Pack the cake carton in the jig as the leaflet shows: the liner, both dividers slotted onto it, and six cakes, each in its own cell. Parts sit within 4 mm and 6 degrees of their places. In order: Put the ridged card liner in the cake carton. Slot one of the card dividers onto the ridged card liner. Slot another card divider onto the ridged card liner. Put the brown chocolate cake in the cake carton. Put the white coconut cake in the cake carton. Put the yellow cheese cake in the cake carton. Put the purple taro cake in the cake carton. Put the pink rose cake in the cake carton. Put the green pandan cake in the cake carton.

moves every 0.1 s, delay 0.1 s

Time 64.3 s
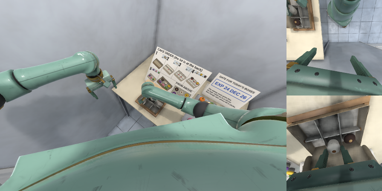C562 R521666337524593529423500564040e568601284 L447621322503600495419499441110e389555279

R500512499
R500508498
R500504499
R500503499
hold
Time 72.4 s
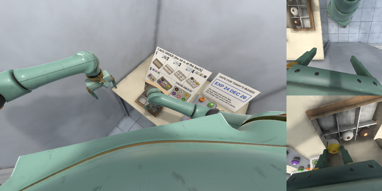C562 R532662327529590534423501564039e579603276 L447621322503600495419499441110e389555279

R502502500
hold
hold
hold
R500505499
R501510499
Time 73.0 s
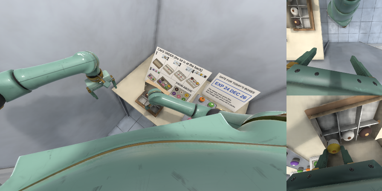C562 R532662327528590534423500564039e580603276 L447621322503600495419499441110e389555279

R501515499
R500516500
R500513500
R500508500
R500504500
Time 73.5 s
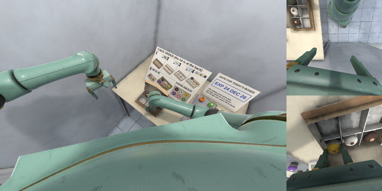C562 R533669327528590534423500564039e579603276 L447621322503600495419499441110e389555279

R500502500
hold
hold
R500500499
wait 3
R500500500500500500504
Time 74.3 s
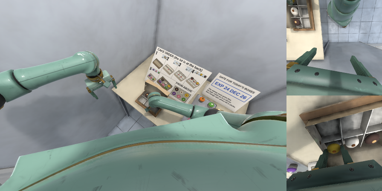C562 R533671327528590534423500564039e579603276 L447621322503600495419499441110e389555279

hold
hold
hold
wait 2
R500491499e502499502
R500482496e505499500
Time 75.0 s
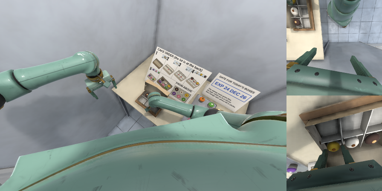C562 R533670327528590534423500564043e579603276 L447621322503600495419499441110e389555279

R504475488e511500493
R510475477499500500500e517500485
R520477467497500501500e528498478
R531481463496501503509e538492476
R542489469495501504500e548482480
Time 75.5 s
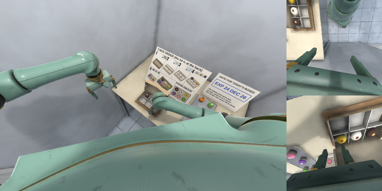C562 R538659317526591532423500564046e587602271 L447621322503600495419499441110e389555279

R549497478494500504500e552472487
R553504487494500504500e552465493
R554509493493500504500
R554510497493500505500
R555509499493500505500
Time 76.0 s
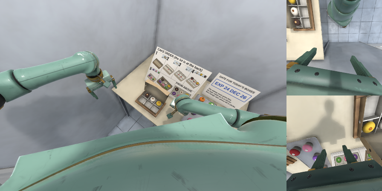C562 R566660308518596521423500564052e616584264 L447621322503600495419499441110e389555279

R556508499494500505500
R555508499495501504500
R551508500496501503500
R546508501498500502500
R533506501
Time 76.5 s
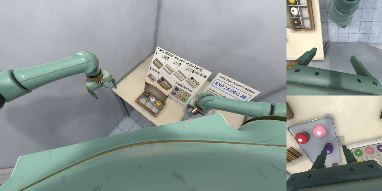C562 R591664308512598513423501564052e627568262 L447621322503600495419499441110e389555279

R519504500
R509502499
R504501499
hold
hold
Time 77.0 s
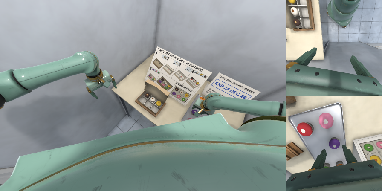C562 R599666308511599513423500564052e629562262 L447621322503600495419499441110e389555279

hold
R499507501
R499514501
R499514501
R500510501
R500507500
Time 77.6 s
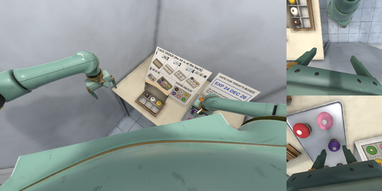C562 R598670308511599513423500564052e627567262 L447621322503600495419499441110e389555279

R499504500
hold
R500500500
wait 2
R500500500500500500485
hold
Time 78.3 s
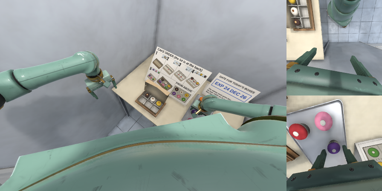C562 R598672308511598513423500564052e627568261 L447621322503600495419499441110e389555279

hold
hold
R500495499
R499487499
R493478500
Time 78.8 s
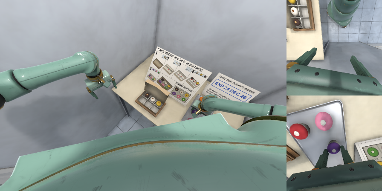C562 R598671308511598513423500564039e627568262 L447621322503600495419499441110e389555279

R484471499
R470471499
R458477499
R449484499
R446490499
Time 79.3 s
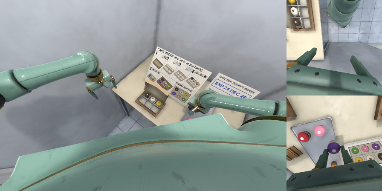C562 R582658308511598513423500564039e626568264 L447621322503600495419499441110e389555279

R445494500e474538509
R445496502e469538512
R446496504
R447496504
R447496505
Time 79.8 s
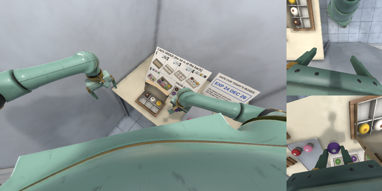C562 R556655309511599513423500564039e614584268 L447621322503600495419499441110e389555279

R447495508501500500500
R448496513
R451496519
R453498523
R454501527
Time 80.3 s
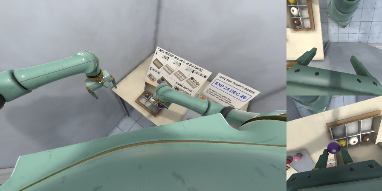C562 R530654316512598514423500564039e591598276 L447621322503600495419499441110e389555279

R455504528
R454506528
R456509526
R462514523
R473515518
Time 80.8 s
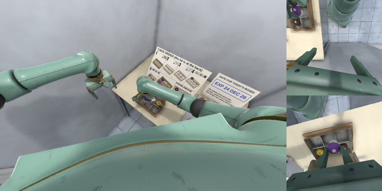C562 R507657331512598513423501564039e565600287 L447621322503600495419499441110e389555279

R486513510
R496509504
R499506501
hold
R500501500
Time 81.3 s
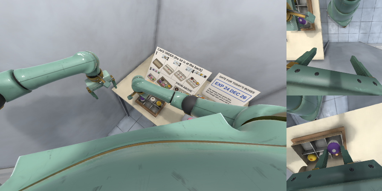C562 R500662335512598514423500564039e555598290 L447621322503600495419499441110e389555279

hold
hold
hold
R500505500
R500511500500499500500
R500517500
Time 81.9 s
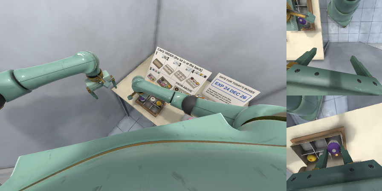C562 R501664335511598514423500564039e555598290 L447621322503600495419499441110e389555279

R500518500e497499502
R500514500500500501500
R501509500
R501505499
R500503499
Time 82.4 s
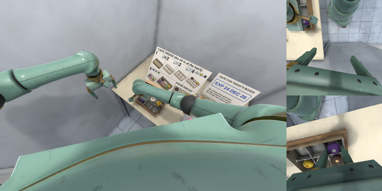C562 R501671335511598514423500564039e554598290 L447621322503600495419499441110e389555279

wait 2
R500499500
hold
R500500500500500500503
hold
R500499500
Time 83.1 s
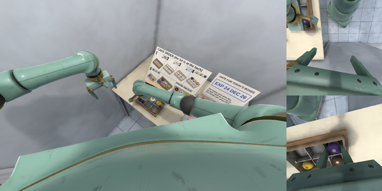C562 R501672335511598514423500563039e553598290 L447621322503600495419499441110e389555279

hold
hold
hold
R500500499
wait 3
R500491499
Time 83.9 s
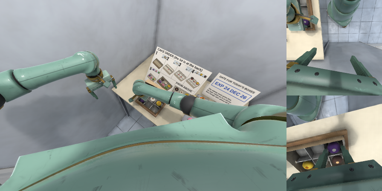C562 R501672335511598514423500563042e554598290 L447621322503600495419499441110e389555279

R501482498500500499500
R509479494
R520481488
R533484481500499500500
R543486476500498500510e549503486
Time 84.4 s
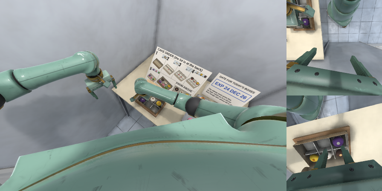C562 R506663331511598514423500563042e560599289 L447621322503600495419499441110e390555279

R547489473499498500500
R549490471499497499500
R549491472499497499500
R550493473499496499500
R550495474499495499500
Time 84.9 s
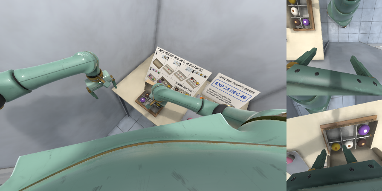C562 R530657318510598514419500559052e586599279 L447621322503600495419499441110e389555279

R549498474500494500500
R550502476500491500500
R551506478499487499500
R550508479499484499500
R548509479499484500500
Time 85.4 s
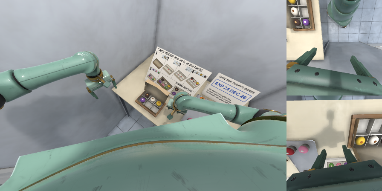C561 R555658305508598516410500545052e612586269 L447621322503600495419499441110e389555279

R549509480500486500500
R550509481500489500500
R547509483
R541509485
R528507489500500500500
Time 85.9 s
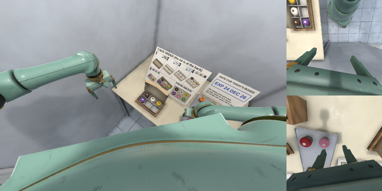C561 R580663296505598517404500527052e628566262 L447621322503600495419499441110e389555279

R515505493
R507503497
R504502499
hold
hold
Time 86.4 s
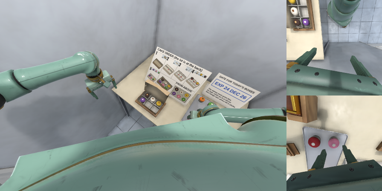C562 R587665293505598517404500527052e630560261 L447621322503600495419499441110e389555279

R500499499
hold
R500501500
R500508500
R499514499
R498515499
R499512500
